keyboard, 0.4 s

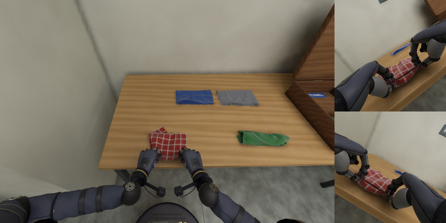R 69 650 258, -27 85 45, -8 -48 87, 0, tips 15 40 123, 23 55 125, 6 55 124, -10 43 56, -22 42 51. L -44 649 258, 26 86 43, -15 48 -86, 0, tips 16 -39 123, 24 -55 125, 6 -54 124, -11 -43 56, -22 -42 51. Base. Head 0 50. Camera 680, 0 77 64, 100 0 0

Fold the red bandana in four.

R> a1 f5 s15 i1 L> f4 s15 i1
